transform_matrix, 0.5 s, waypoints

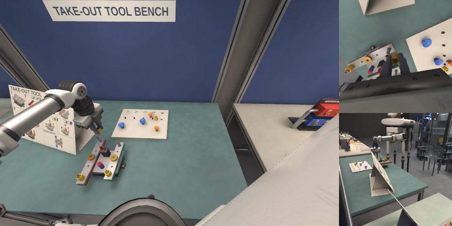R 737 69 150, 1 -1 -100, 73 -69 1, 19. Base. Camera 241 -40 628, 62 -35 -70, -49 -87 0
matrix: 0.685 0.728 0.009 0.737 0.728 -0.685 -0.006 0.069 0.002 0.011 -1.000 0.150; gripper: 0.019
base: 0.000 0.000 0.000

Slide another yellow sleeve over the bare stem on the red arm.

matrix: 0.686 0.728 0.004 0.726 0.728 -0.686 -0.001 0.090 0.002 0.004 -1.000 0.149; gripper: 0.000
